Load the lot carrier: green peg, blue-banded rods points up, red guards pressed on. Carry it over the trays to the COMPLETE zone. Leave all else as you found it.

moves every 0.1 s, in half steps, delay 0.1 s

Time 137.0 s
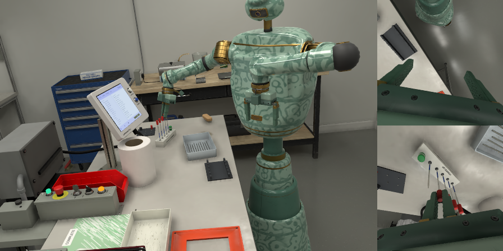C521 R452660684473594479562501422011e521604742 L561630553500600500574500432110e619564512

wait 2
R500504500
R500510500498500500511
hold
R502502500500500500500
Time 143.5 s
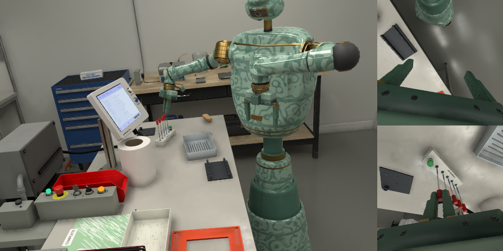C521 R454657691473594479563500422011e528603744 L561630553500600500574500432110e619564512

R502510500e495488503
R502510500
R500510502
R500512500
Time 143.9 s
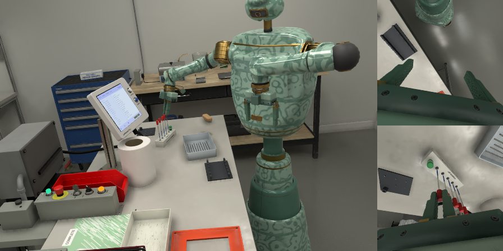C521 R454660691473594479563500422011e527601745 L561630553500600500574500432110e619564512

R500512500e496494501
R502510500e494490501
R501514502e496492501
R501516502
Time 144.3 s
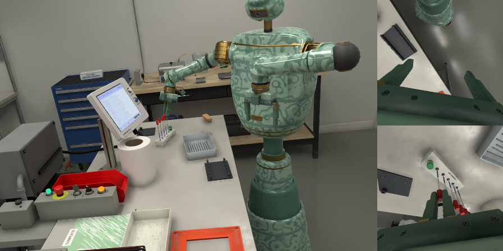C521 R454661691473594479563500422011e527601745 L561630553500600500574500432110e619564512

R501512502
R500506502e493488503
R500502502e487482501
R500496500e491484502
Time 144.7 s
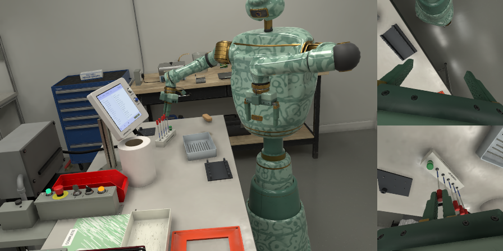C521 R454661691472594479563501422011e527599745 L561630553500600500574500432110e619564512

R502492500e494494499
R502488500
hold
hold
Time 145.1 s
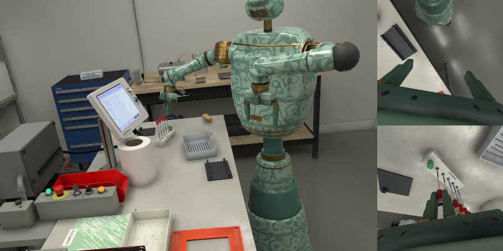C521 R454660691473594479563500422011e526597745 L561630553500600500574500432110e619564512

R500500500500500498500
hold
hold
R502504500
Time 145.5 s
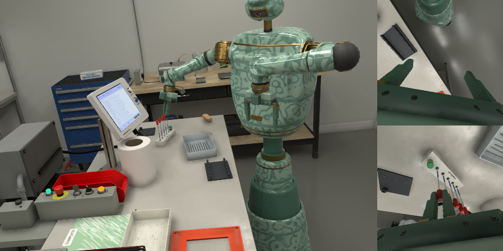C521 R454660691473594479563500422011e526597745 L561630553500600500574500432110e619564512

R502508500500500500510
hold
hold
hold
